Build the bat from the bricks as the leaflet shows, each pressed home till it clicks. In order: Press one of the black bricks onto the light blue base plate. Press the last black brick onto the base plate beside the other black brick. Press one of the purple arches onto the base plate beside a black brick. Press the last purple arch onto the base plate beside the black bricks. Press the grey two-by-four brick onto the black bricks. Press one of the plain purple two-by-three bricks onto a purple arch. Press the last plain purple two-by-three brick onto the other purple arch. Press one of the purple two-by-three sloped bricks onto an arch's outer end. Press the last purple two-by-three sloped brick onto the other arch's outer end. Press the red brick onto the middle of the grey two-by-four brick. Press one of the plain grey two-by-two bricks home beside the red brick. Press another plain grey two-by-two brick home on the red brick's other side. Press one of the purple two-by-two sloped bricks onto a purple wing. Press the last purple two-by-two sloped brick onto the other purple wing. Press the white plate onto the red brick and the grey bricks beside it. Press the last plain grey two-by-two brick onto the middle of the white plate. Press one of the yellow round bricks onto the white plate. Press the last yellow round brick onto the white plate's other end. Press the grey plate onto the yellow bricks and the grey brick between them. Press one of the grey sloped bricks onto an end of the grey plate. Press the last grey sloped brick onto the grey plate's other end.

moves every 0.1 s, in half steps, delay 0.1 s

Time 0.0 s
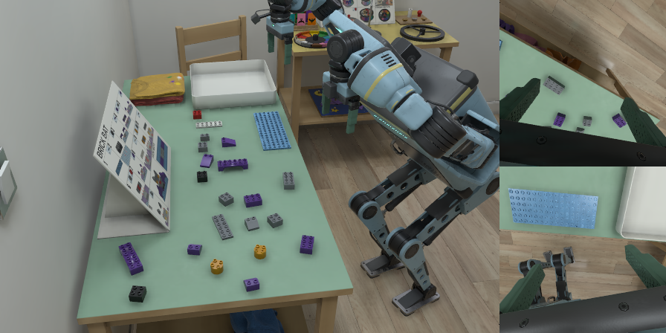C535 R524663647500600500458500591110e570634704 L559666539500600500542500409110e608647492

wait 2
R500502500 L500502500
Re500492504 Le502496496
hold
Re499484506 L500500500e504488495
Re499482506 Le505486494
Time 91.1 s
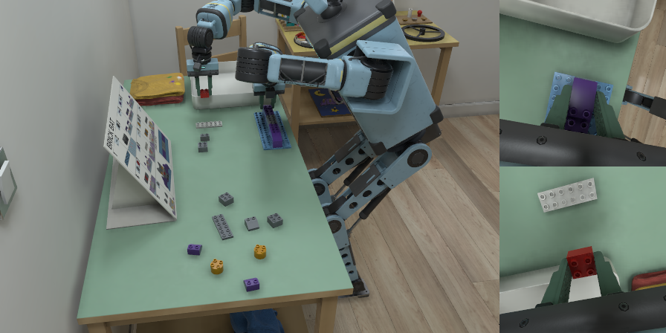C535 R456701655500600499401500488031e495630720 L514713651496595531599500512031e501634564

hold
hold
L500508500
L500514500
L500520500500500500500
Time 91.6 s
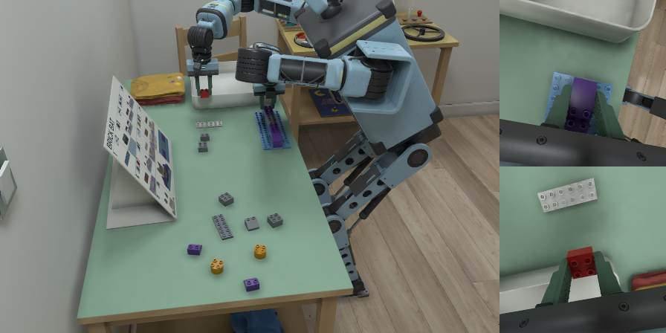C535 R456701655500600499401500488031e495630720 L514713651496595531599501512031e501634564

L500526500
L500524500
hold
L500514500
L500506500
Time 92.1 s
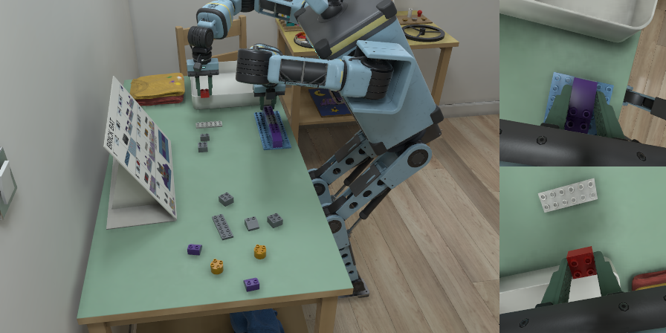C535 R457701655500600499401500488031e495630720 L514714651495595531599501512031e501635564

L500504500
L500502500
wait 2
L500502500500500500518
hold
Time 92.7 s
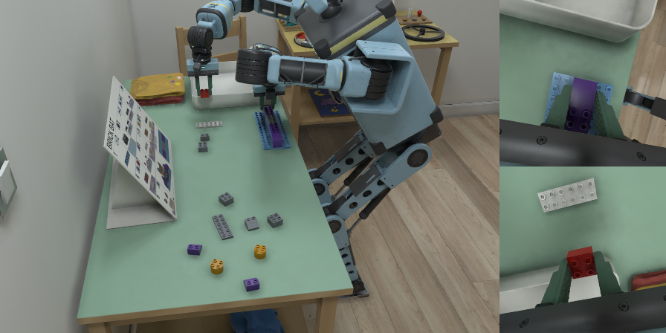C535 R456701655500600499401500488031e495630720 L514714651495595531599501512031e501635564

hold
hold
L500486500
L500462500e504472497
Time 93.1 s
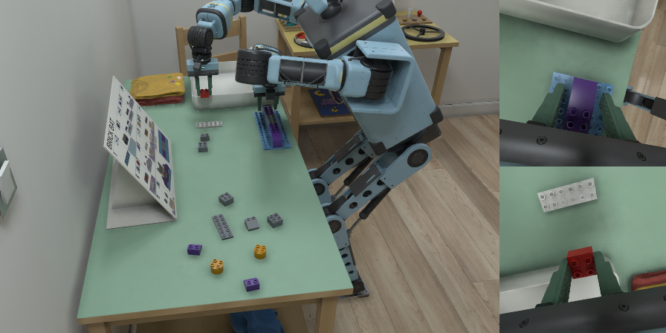C535 R456701656500600499401500488031e495630720 L514714651496595531599501512049e501635564

Re500500500 L499446493497498501500e506458492
L498444481496496500500e506458478
R509502495 L493458450496496498500e508466453
R521500488 L485478408494494499500
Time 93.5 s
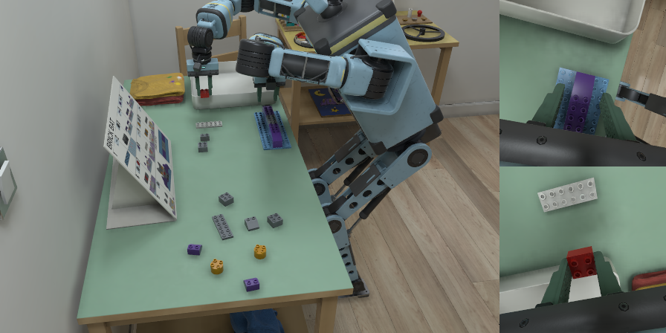C535 R457701656500600499401500488031e495630720 L514703649495595529599501514049e502628561

R545502475 L479496379492492498500
R575500461 L480506372494492499500
R598500450e496484485 L481510370494492499500e535498383
R607502445e493482474 L480510368492492498500e546494384
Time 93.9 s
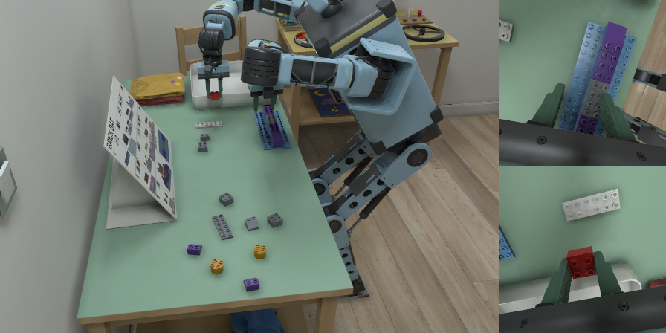C535 R469702649500600499401500488031e495629720 L510703623494597525598501519049e505625540

R610502445e490486466 L481508370493490496500e554500390
R611500445e487488458 L481508370493490496500e564502393
R609502446e484488450 L484510370492492498500e572504399
R606500447e484490437 L486508369492492498500e581506404
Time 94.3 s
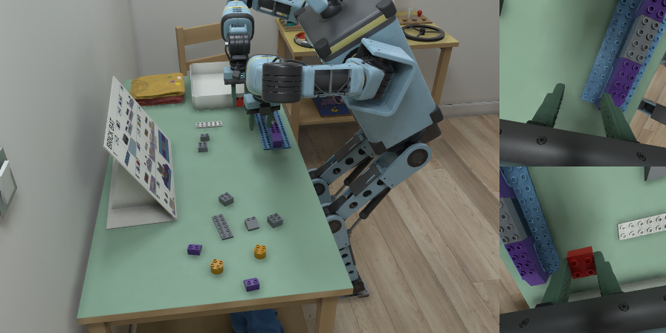C535 R493702638499600499401499488031e493625713 L506704595494598520597501526049e517624515

R598500450e485492435 L491508369492492498500
R586502455e488494434 L497506369492492498500
R566510465e491500442 L501504371492492498500
R547522476 L503504372492492498500
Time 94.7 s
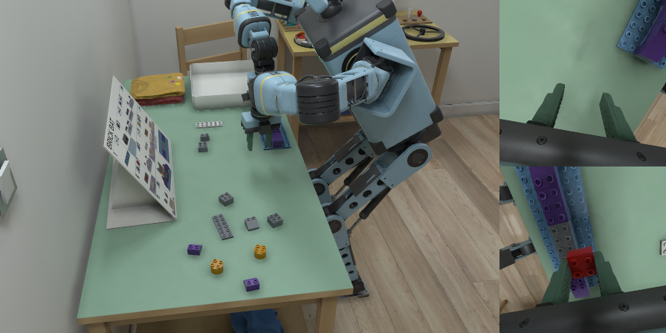C535 R513702627500600499401500488031e490623699 L505706566494599514595501532049e537627495

R527526486 L509506373493492496500e606546443
R512522495 L515504369491490496500
R501514498 L518502368490490497500
R500508500 L519500371492492498500
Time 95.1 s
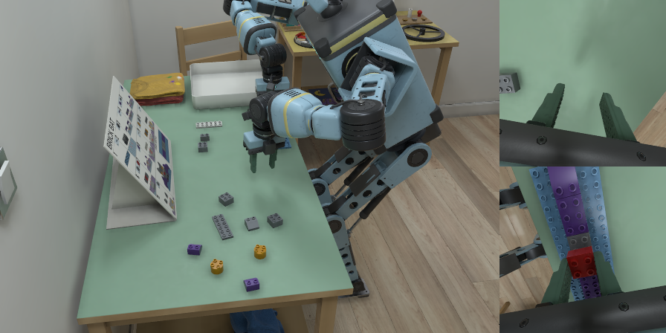C535 R518707625500600499401500488031e488626691 L507707539496599509593500538049e561635482

L520500372493492496500
L520500372493492496500
L518504382490492497500
L514512402491490496500
